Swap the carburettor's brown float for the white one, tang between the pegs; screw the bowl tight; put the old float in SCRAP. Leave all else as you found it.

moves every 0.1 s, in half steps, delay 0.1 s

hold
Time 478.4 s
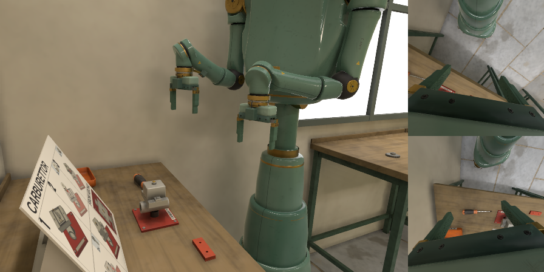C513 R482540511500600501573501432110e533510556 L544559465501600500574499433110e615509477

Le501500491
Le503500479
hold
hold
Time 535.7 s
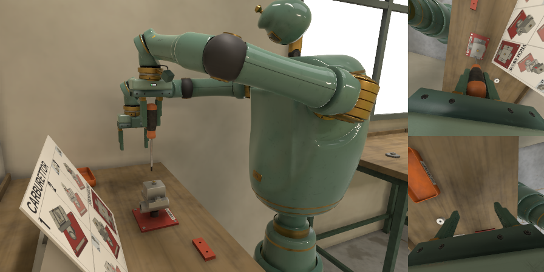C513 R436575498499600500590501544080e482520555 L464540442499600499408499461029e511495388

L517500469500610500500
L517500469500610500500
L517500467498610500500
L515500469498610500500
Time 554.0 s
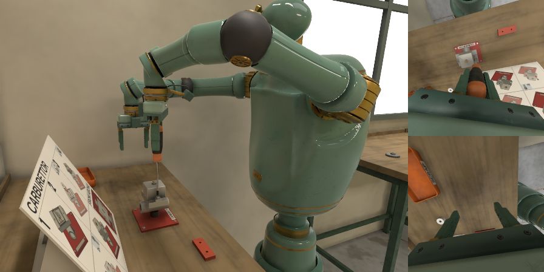C513 R436575497499600500590501544080e482520555 L471553428501600499479499402029e518488375

L500498500500612500500
L502500502498610500500
L502500502498610500500
L502500502500610500500
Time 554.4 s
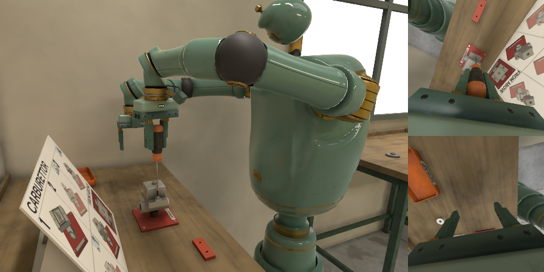C513 R436575497499600500590501544080e482520555 L470553428500600499418499443029e517495374

L500500502500610500500
L502500500500610500500
L502500500500610500500
L502498502500610500500
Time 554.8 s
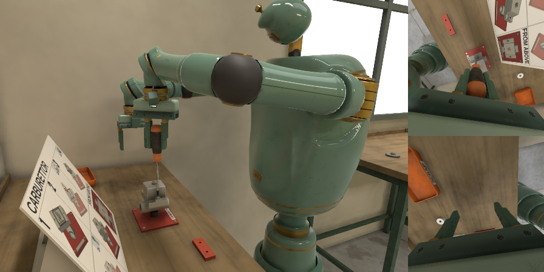C513 R436575497499600500590501544080e482520555 L470553428499600499403499525029e516504373

L502498502500612500500
L502500500500612500500
L502500500500610500500
L502500502500610500500
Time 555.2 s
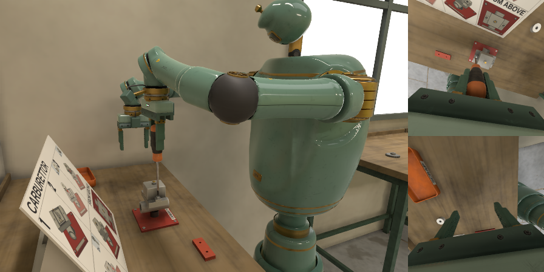C513 R436575497499600500590501544080e482520555 L469553428499600500455500590029e515512373

L502500500500610500500
L502498500500610500500
L502498500500610500500e498518506
L502500500500610502500e500504500
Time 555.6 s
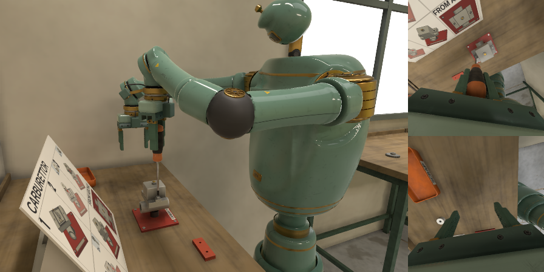C513 R436575497499600500590501544080e482520555 L470553429500600501538499592029e514519375

L502500500500602500500e500502500
L502508500500564500500e500504500
L502516502e502504496
hold
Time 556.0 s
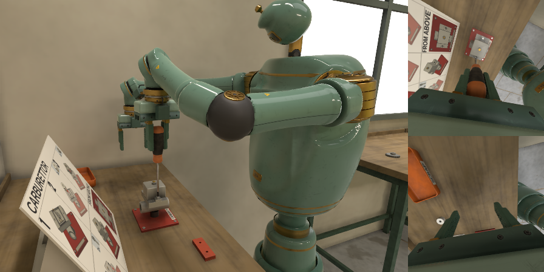C513 R436575497499600500590501544080e482520555 L470554429500600501584500555029e514521375

L502504500
L502504500500500498500
hold
L502504500500492498500
L502504500500452500500
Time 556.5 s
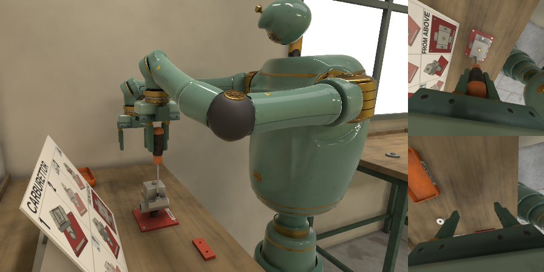C513 R436575498499600500590501544080e482520555 L470555430499600501584500555029e514520375

L502506500500408500500
L500506500500390498500
L500506500500388498500
L500506500500386498500
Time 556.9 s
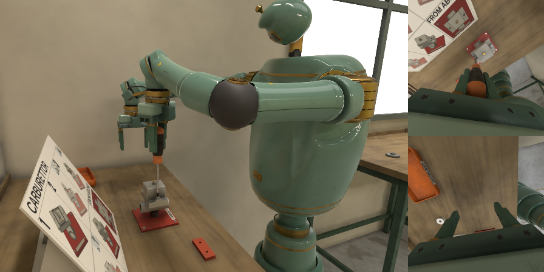C513 R437575498498600500590501544080e482520555 L469554429498600501522500598029e515512373

L500506500500386498500
L500506500500388498500
L502506500500386498500
L502506500502386500500
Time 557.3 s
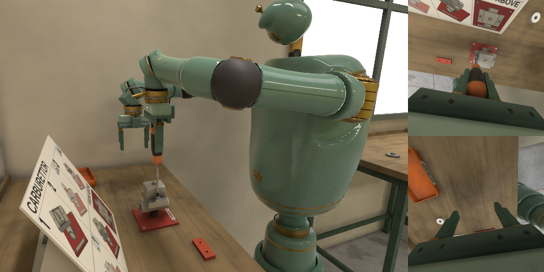C513 R437575497498600500590501544080e482520555 L469554429498600500450500586029e515505373

L502506500502386500500
L500506500502386498500
L500506500500386498500
L500506500500386498500
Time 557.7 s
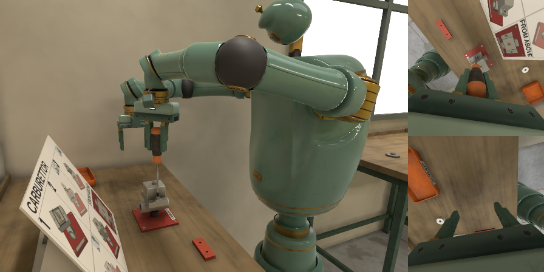C513 R437575497498600500590501544080e482520555 L469554428499600499402499518029e517497373

L502506500500386500500
L502506500500386500500
L502506500502388500500
L500506498502386500500
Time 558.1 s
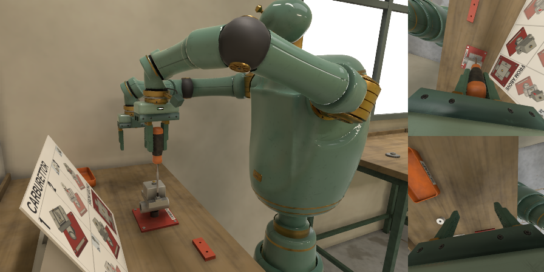C513 R437575498498600500590501544080e482520555 L470554428500600499422499438029e518488376

L500504500500386500500
L502504500500386500500
L502506498500388500500e504480512
L502506498500388500500e500496504
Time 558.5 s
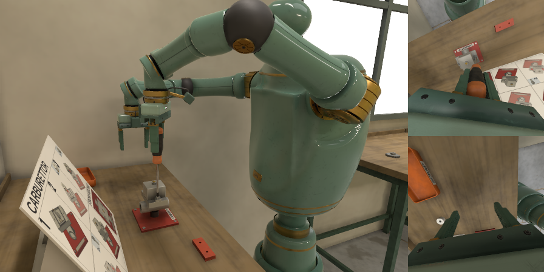C513 R437575498498600500590501544080e482520555 L471554428500600499496499400029e520480380

L502504498500394500500e500502498
L502496498500432500500
L502488500500484500500
L502488500500542500500
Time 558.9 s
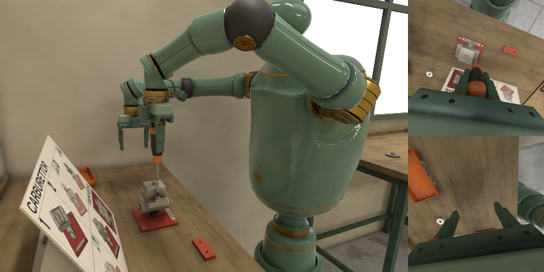C513 R436575497499600500590501544080e482520555 L471554429501600500553500415029e520479380

L500494500500588500500
L500498500500608500500
L500500500498610500500
L500500502498610500500
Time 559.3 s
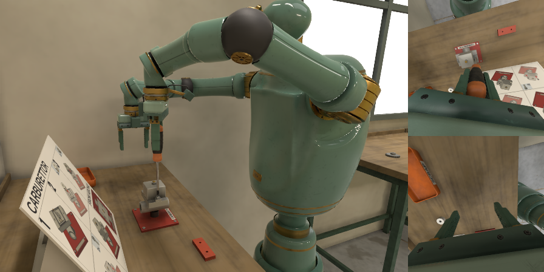C513 R436575497499600500590501544080e482520555 L471553428500600500489500401029e519485376

L500498502500610500500
L500500500500610500500
L500500500500610500500
L502500502500610500500
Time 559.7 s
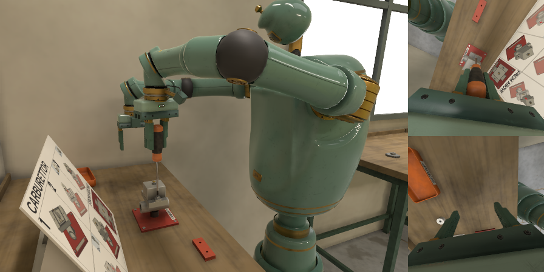C513 R436575497499600500590501544080e482520555 L470553428500600499418499443029e517494374

L502500502498612500500
L500498502498610500500
L502498502500610500500
L502500500500610500500
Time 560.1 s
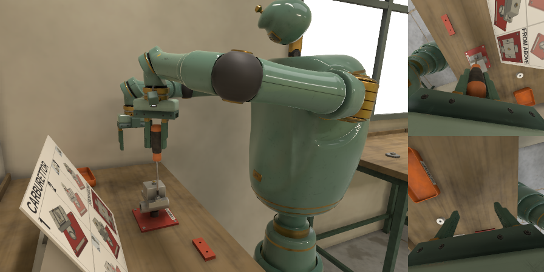C513 R436575498499600500590501544080e482520555 L469553428499600499403499525029e516502373

L502500500500610500500
L502500500500612500500
L502500500500610500500
L502500502500610500500
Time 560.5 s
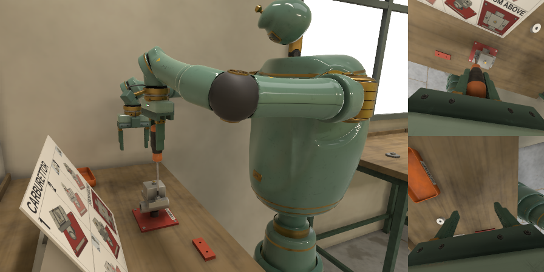C513 R436575497499600500590501544080e482520555 L469553428499600500455499589029e515511373

L502498502500610500500
L502498500500610500500
L504500500500612500500e498524506
L502500500500612500500e500510502
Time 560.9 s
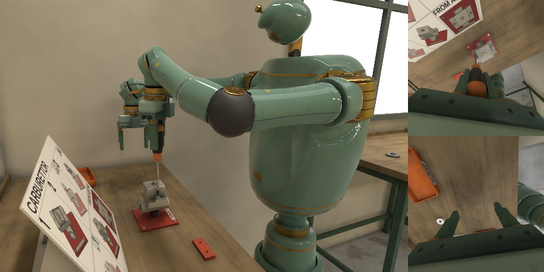C513 R436575497499600500590501544080e482520555 L470553429500600501538499592029e514519375

L502500500500602500500e500506502
L502508500500562500500
L502514500
L500510500
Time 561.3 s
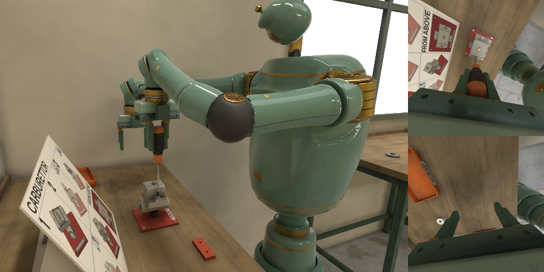C513 R436575498499600500590501544080e482520555 L470554430500600501584500555029e514521376

L502506500500500500500
hold
hold
L500504500500452498500
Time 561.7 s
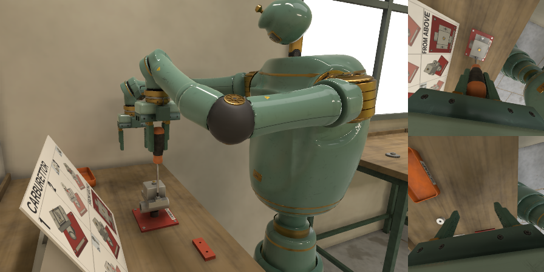C513 R437575498498600500590501544080e482520555 L470554430499600501584500554029e514522376

L500504500500404498500
L500506500500388500500
L500506500500386500500
L500506500500386498500
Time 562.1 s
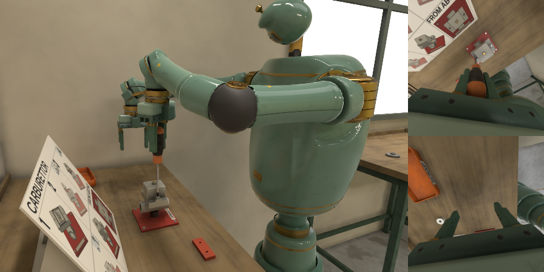C513 R437575497498600500590501544080e482520555 L469554429499600501532500595029e514516374

L500506500500388498500
L502506500500386500500
L502506500500386500500
L500506498500388498500
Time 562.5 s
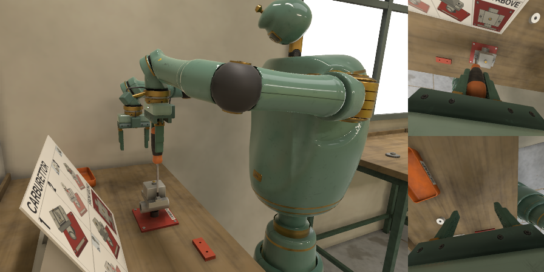C513 R437575497498600500590501544080e482520555 L469554429498600500449499586029e515507373

L500506500502388498500
L502504500500386498500
L502504500500386500500
L502504500500386500500
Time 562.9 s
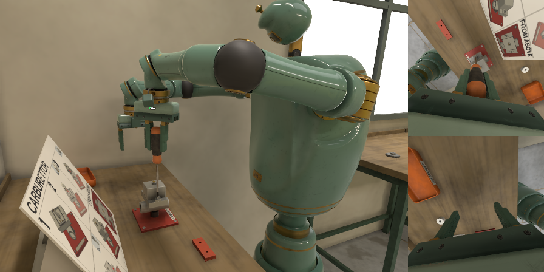C513 R437575497499600500590501544080e482520555 L469554428499600499402499518029e516498373

L502504500500386500500
L500504500502388498500
L500504498502388498500
L502504500500386500500
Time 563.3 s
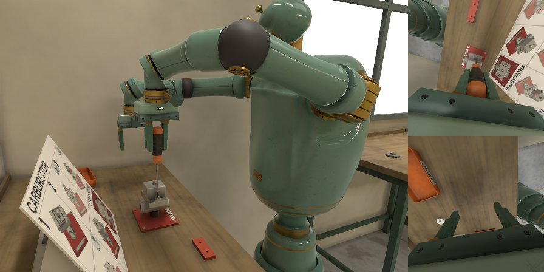C513 R437575497498600500590501544080e482520555 L470554428500600499422499438029e518490375

L502504500500386500500
L502504500500386500500
L502504500500386500500
L502504500500386500500e504482512
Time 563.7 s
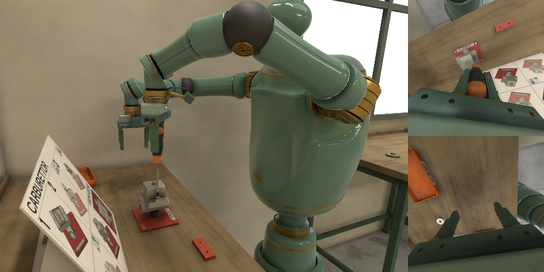C513 R437575497498600500590501544080e482520555 L471554428501600499507499400029e520479380

L502504500500396500500e500498502
L502496498500434500500
L502488498502484500500
L502488498500542500500
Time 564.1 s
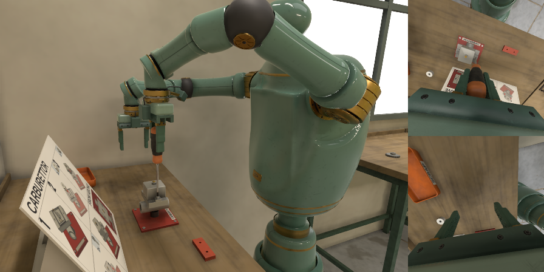C513 R436575498499600500590501544080e482520555 L471554429501600500553499415029e520478381

L500494500500588500500
L500498500500608500500
L500500500500610500500
L500500500498610500500
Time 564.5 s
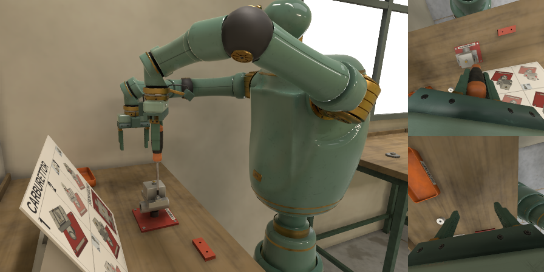C513 R436575497499600500590501544080e482520555 L471553428501600500489500401029e519484377

L500498502498610500500
L500498500500610500500
L500500500500610500500
L502500500500610500500
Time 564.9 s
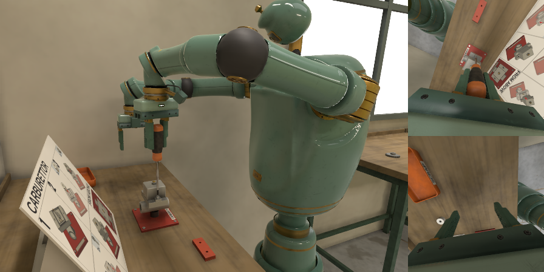C513 R436575498499600500590501544080e482520555 L470553428500600499418499443029e517493374

L502500502500612500500
L502500502500612500500
L500500502500610500500
L500500502500610500500
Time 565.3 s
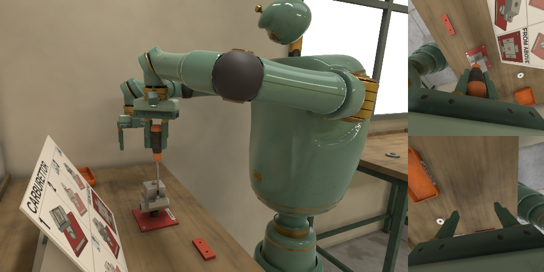C513 R436575498499600500590501544080e482520555 L470553428499600500403499525029e516502373

L502498500498610500500
L502498500498610500500
L502500502500610500500
L502500502500610500500
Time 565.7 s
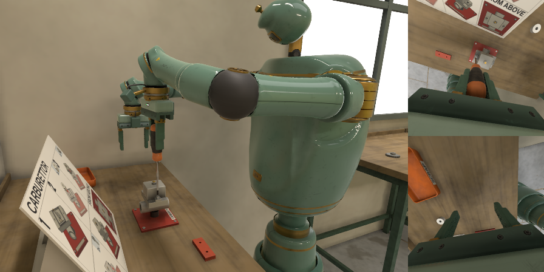C513 R436575497499600500590501544080e482520555 L469553429499600500455500589029e515510374

L502500500500610500500
L504500500500612500500
L504498500500612500500e498526506
L502498500500610500500e500510502
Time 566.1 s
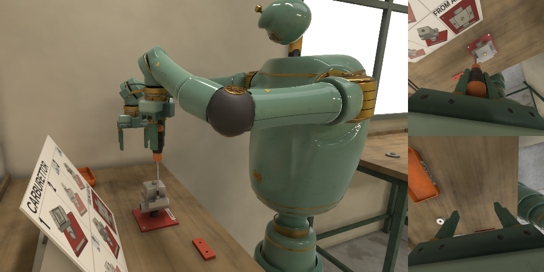C513 R436575497499600500590501544080e482520555 L470553429499600501539500592029e514518375

L500500500500602500500e500502500
L502508500500562500500
L502516500500520500500
hold
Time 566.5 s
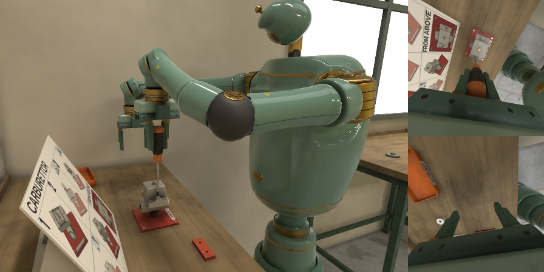C513 R436575498499600500590501544080e482520555 L470554429500600501584500555029e514521375

L502504500
hold
hold
L500506500500452498500
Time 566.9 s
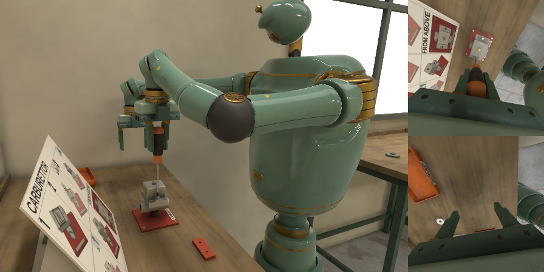C513 R436575498498600500590501544080e482520555 L470554430499600501584500554029e514522375

L500506500500404498500
L502506500500390500500
L502506500500388500500
L500506500500386498500
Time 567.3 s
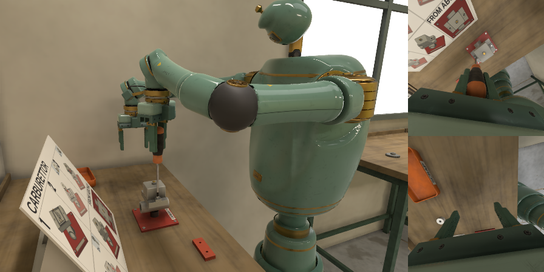C513 R437575497498600500590501544080e482520555 L470554429498600501532500595029e515516374

L500506500500386498500
L502506500500386498500
L502506500500386498500
L500506500500388498500
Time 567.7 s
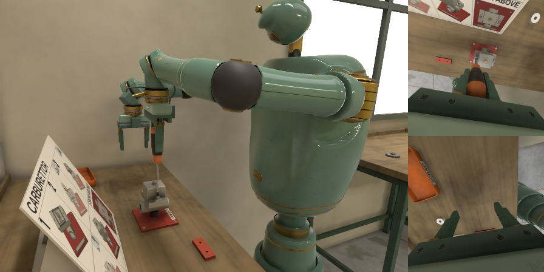C513 R437575498498600500590501544080e482520555 L469554429498600500449499586029e515506373

L500506498500388498500
L502506498500386500500
L502506500500386500500
L502506500500386500500
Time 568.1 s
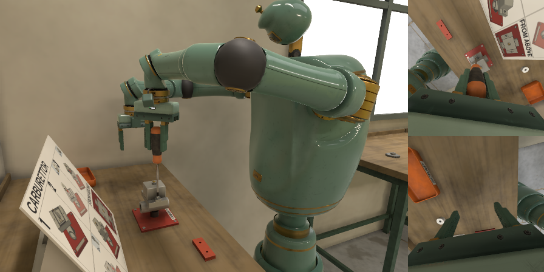C513 R437575498498600500590501544080e482520555 L470554428499600499402499518029e517497373

L502506500500386500500
L500506500502386500500
L500506498502386500500
L500506498502388500500
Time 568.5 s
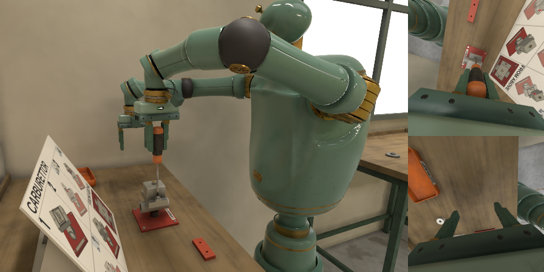C513 R437575498498600500590501544080e482520555 L470554428500600499422499438029e518489375

L502506500500388500500
L502506500500386500500
L502506500500386500500
L502506500500386500500e502486510
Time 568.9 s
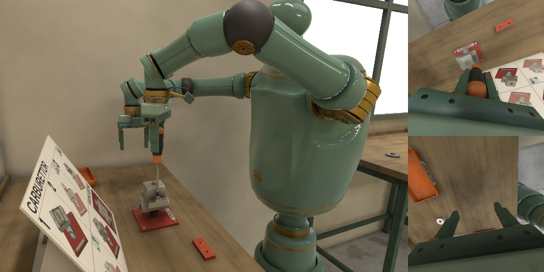C513 R437575498498600500590501544080e482520555 L471554428500600499496499400029e520481379

L500504498500394500500e500504496
L500496498502434500500e498510492
R502500496 L500486498502476500500
R508498488 L502476500500494500500
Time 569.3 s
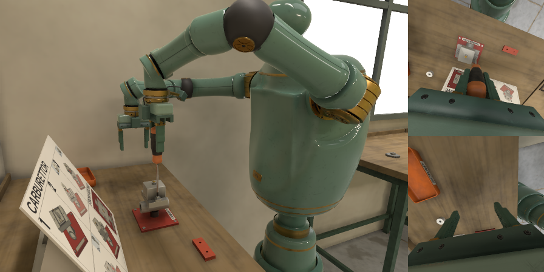C513 R436575497499600500590501544080e482520555 L471554429501600500553499415029e520480380

R515498475 L504470500
R524496453 L506458498
R534496431 L510448488
R545494410 L525450469
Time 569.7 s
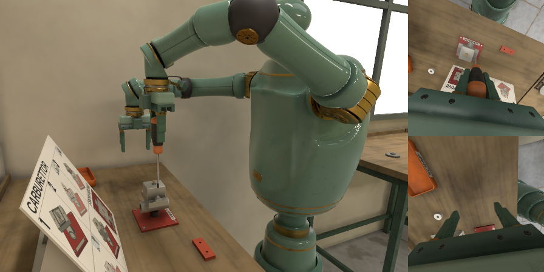C513 R440575489499600500590501544080e480520552 L472546428501600500554499416029e522476380

R553494398 L542458453500498500500
R554494394 L560474434
R552494394 L571488418500498498500
R552494394 L579496411500496498500
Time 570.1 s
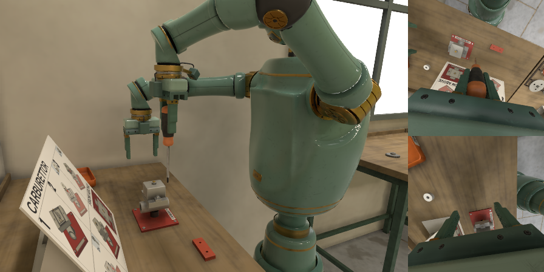C513 R451574467498600500590501544080e476518538 L482538416500600500555500417029e532471370

R552496394 L581500411
R551502404 L583498409500496498500
R543508416 L581498411
R532514437 L573498421498498498500
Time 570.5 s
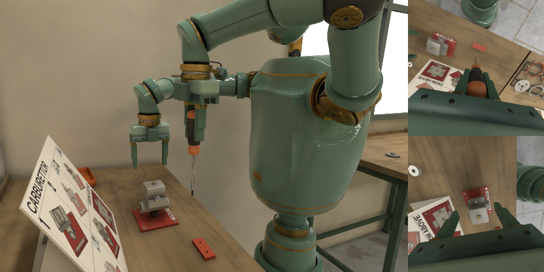C513 R462574445499600501590501544080e475517518 L499538396500600501558500418029e551472351

R521520459 L562500434498498498500
R509520482 L542500454e551532466
R502518496 L527500471498498498500e527532477
L512500486
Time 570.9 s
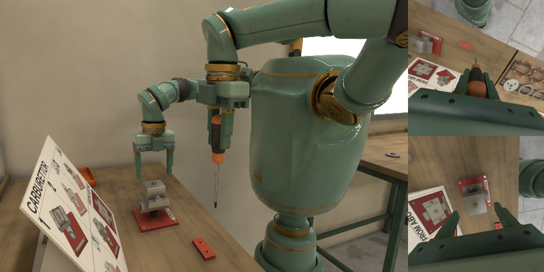C513 R466578437499600500590501543080e477520509 L511538383500600500559500419029e568480339

R500502502
hold
L502500502
R500500500500500498500
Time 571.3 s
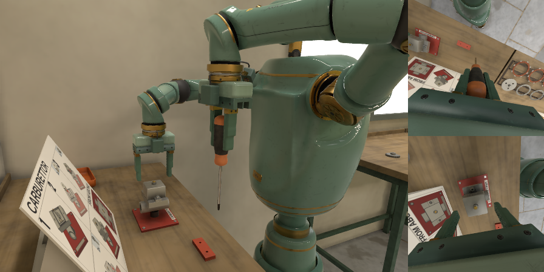C513 R466579437499600500590501544080e477520509 L511538382501600499559499419029e569481339

hold
R500498500500500500500
R502498502
hold
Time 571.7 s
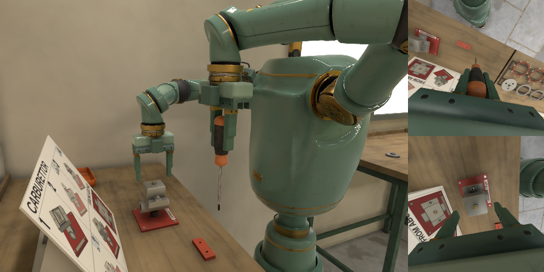C513 R466579437499600500590501544080e477520509 L511538382501600499559499419029e569481339

hold
R500500500
hold
R500502500
R500508500
R500516502
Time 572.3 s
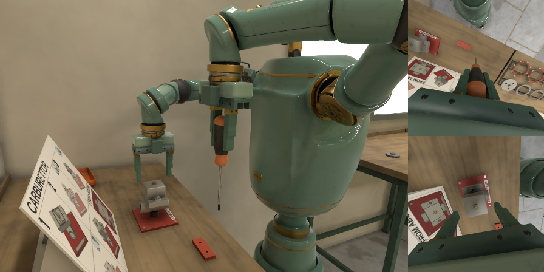C513 R466579437499600500590501544080e477520509 L511538382501600499559499419029e569481339

R500526502
R500534500
R500534500
R500528500
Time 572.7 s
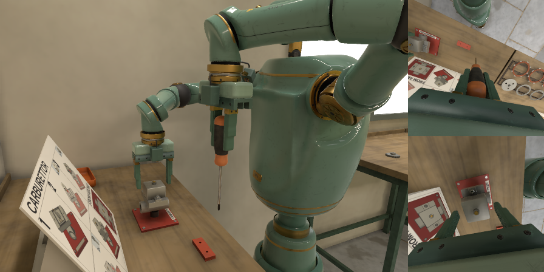C513 R465586437499600500590500543080e477524508 L511538382501600499559499419029e569481339

R502520500
R502512502
hold
hold
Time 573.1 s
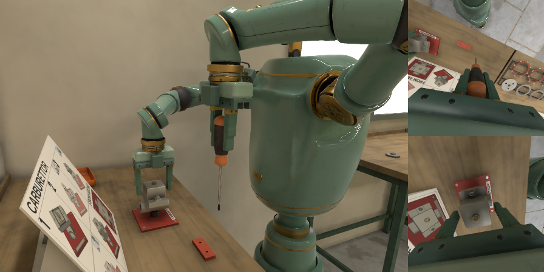C513 R466590437499600500590501544080e478527508 L511538382501600499559499419029e569481339

R500498500500500500469
hold
hold
hold
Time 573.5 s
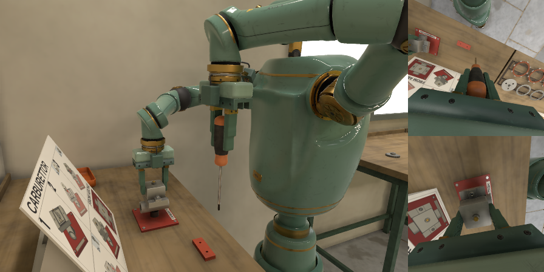C513 R465590437499600500590500544055e478527508 L511538382501600499559499419029e569481339

hold
R502496500
R502492500
R500490500
R500490502
R500494502
